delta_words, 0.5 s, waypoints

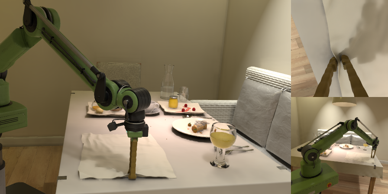R -19 481 948, 0 100 0, -16 0 99, 10. Camera 499, 1 22 98, 100 -6 0

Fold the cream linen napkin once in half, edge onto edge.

R left 1 down 2 away 5 close 6
